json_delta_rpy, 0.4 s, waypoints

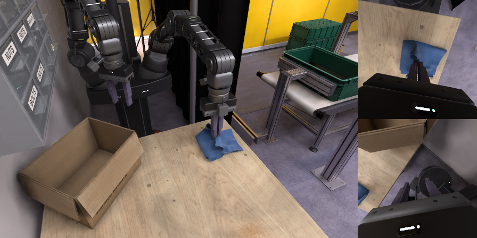R 452 -89 142, 0 0 -100, -64 -76 0, 50. L 671 199 62, 7 0 -100, 8 100 0, 6. Camera 1176 -117 592, -74 26 -62, 35 94 -3

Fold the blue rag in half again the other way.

{"right": {"position": {"x": -0.2, "y": -0.1, "z": 0.1}}, "left": {"position": {"x": 4.3, "y": 44.9, "z": -29.7}, "rotation": {"roll": 0.6, "pitch": 0.8, "yaw": 0.0}, "grip": 0.04}}
